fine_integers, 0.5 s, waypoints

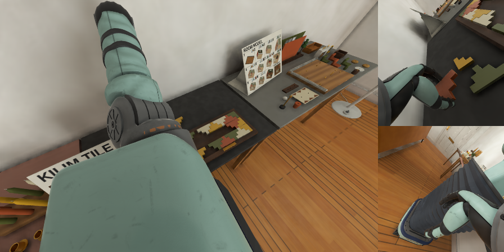R 253 -232 65, 0 0 -100, -98 22 0, 65, tips 13 1 105, 18 78 105, 3 78 105. L 64 582 66, 0 0 -100, -92 -39 0, 47, tips 13 -9 105, 17 -68 105, 3 -68 105. Base. Head 66 54. Camera 49 68 635, 19 54 -82, 91 -41 -5
25287,-23173,6466,-19625,24506,-60,6476,1284,59,10478,1779,7799,10533,329,7791,10524,6428,58160,6553,-26164,17363,51,4681,1296,-857,10461,1696,-6785,10509,345,-6812,10502,0,0,0,11513,9437

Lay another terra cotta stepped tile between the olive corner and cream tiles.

25298,-23166,6482,-19623,24505,-51,6445,1292,70,10481,1771,7774,10520,335,7813,10525,10455,52338,6567,-19285,24851,-42,3185,1561,-4190,9578,1670,-4607,10021,336,-5559,10214,0,-1,1,11510,9437
